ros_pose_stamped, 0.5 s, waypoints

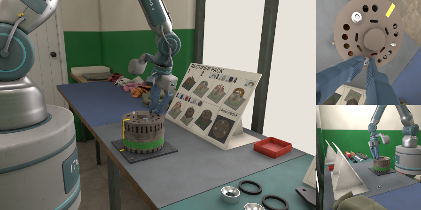R 410 246 133, -16 21 -97, -59 76 26, 12. Camera 328 -632 399, 10 96 -27, 99 -11 0
pose: {position: {x: 0.4100, y: 0.2460, z: 0.1332}, orientation: {x: 0.321, y: -0.938, z: -0.124, w: 0.041}}
gripper: {position: 0.0115}

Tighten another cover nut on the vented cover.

pose: {position: {x: 0.4122, y: 0.2446, z: 0.1320}, orientation: {x: 0.144, y: -0.981, z: -0.128, w: 0.014}}
gripper: {position: 0.0089}
